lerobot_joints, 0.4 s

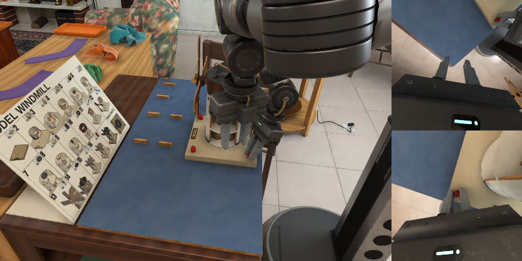R joints 63 -13 -118 84 -55 -42 -28, 377 108 50, 30 18 -94, 52 -86 0, 15. L joints 88 44 -103 121 -78 -9 108, 429 282 233, 0 0 -100, -85 -53 0, 34. Torso joints 904. Base. Camera 426 811 661, 13 -78 -61, -98 -18 1
{"right_j1.pos": 63.4, "right_j2.pos": -13.2, "right_j3.pos": -118.0, "right_j4.pos": 84.0, "right_j5.pos": -55.4, "right_j6.pos": -42.1, "right_j7.pos": -28.4, "right_grip.pos": 13, "left_j1.pos": 87.7, "left_j2.pos": 43.5, "left_j3.pos": -103.4, "left_j4.pos": 120.5, "left_j5.pos": -78.1, "left_j6.pos": -9.0, "left_j7.pos": 108.1, "left_grip.pos": 31, "t1.pos": 904.5, "forward.pos": 0.0, "left.pos": 0.0, "turn_left.pos": 0.0}

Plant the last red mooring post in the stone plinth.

{"right_j1.pos": 63.4, "right_j2.pos": -13.2, "right_j3.pos": -117.9, "right_j4.pos": 83.8, "right_j5.pos": -55.5, "right_j6.pos": -41.8, "right_j7.pos": -28.5, "right_grip.pos": 45, "left_j1.pos": 87.7, "left_j2.pos": 43.6, "left_j3.pos": -103.4, "left_j4.pos": 120.5, "left_j5.pos": -78.1, "left_j6.pos": -8.9, "left_j7.pos": 108.0, "left_grip.pos": 31, "t1.pos": 904.3, "forward.pos": 0.0, "left.pos": 0.0, "turn_left.pos": 0.0}
